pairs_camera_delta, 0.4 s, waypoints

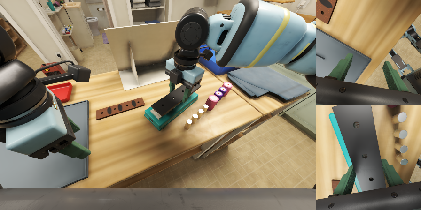R 78 -41 401, 0 64 77, 66 58 -48, 55. L -184 81 242, 0 63 77, 66 58 -47, 66. Base. Head 0 51. Camera 383, 0 -63 -77

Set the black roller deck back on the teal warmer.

R: position x=-11 y=-2 z=+16 rotation rx=+0.4 ry=-0.1 rz=+0.1 grip=-10 | L: position x=+0 y=+0 z=+0
